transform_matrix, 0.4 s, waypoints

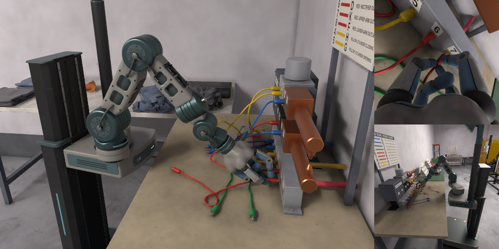R 649 -44 39, 69 21 -70, 29 -96 0, 2, tips 0 -13 160, 26 0 157, 0 8 157, 23 0 98. Base. Camera 758 -962 601, -35 86 -38, 93 36 -2
matrix: 0.667 0.292 0.685 0.649 0.205 -0.956 0.208 -0.044 0.716 0.002 -0.698 0.039; gripper: 0.002; thumb: 0.000 -0.013 0.160; index: 0.026 0.000 0.157; middle: 0.000 0.008 0.157; ring: 0.023 0.000 0.098
base: 0.000 0.000 0.000

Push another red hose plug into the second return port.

matrix: 0.682 0.309 0.663 0.657 0.222 -0.951 0.215 -0.044 0.697 0.001 -0.717 0.040; gripper: 0.000; thumb: 0.000 -0.006 0.156; index: 0.027 0.000 0.157; middle: 0.000 -0.005 0.149; ring: 0.023 0.000 0.099
